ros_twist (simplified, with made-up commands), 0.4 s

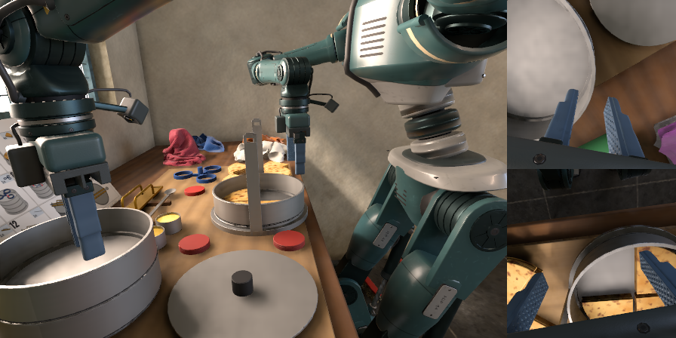R 275 -16 117, 1 -3 -100, -10 99 -3, 100. L 540 396 152, 0 0 -100, -70 71 -1, 30. Base. Camera 333 678 306, 6 -96 -28, -100 -5 -6

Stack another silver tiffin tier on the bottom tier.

right_twist: {linear: {x: -0.022, y: -0.180, z: -0.008}, angular: {x: 0.03, y: -0.02, z: -1.59}}
right_gripper: {position: 0.100}
left_twist: {linear: {x: 0.000, y: 0.000, z: 0.000}, angular: {x: 0.00, y: 0.00, z: 0.00}}
left_gripper: {position: 0.030}
cmd_vel: {linear: {x: 0.000, y: 0.000}, angular: {z: 0.000}}
